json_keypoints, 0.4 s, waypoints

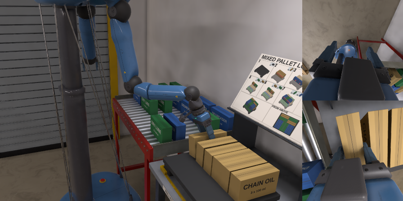R 320 -626 103, 29 -27 -92, -22 -95 21, 61. L 251 658 184, 0 0 -100, 94 -34 0, 94. Base. Camera -541 -1396 687, 53 77 -34, 83 -56 1
{"right": {"points": [285.6, -594.0, 213.5, 329.4, -587.7, 94.8, 311.3, -665.0, 111.8]}, "left": {"points": [251.6, 657.7, 304.0, 305.0, 638.3, 183.9, 197.8, 677.2, 184.1]}, "base": [0.0, 0.0, 0.000]}

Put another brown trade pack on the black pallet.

{"right": {"points": [285.6, -593.2, 223.8, 329.2, -587.0, 105.1, 311.2, -664.0, 122.0]}, "left": {"points": [251.8, 658.0, 304.0, 305.2, 638.6, 183.9, 198.0, 677.5, 184.1]}, "base": [0.2, 0.1, 0.000]}
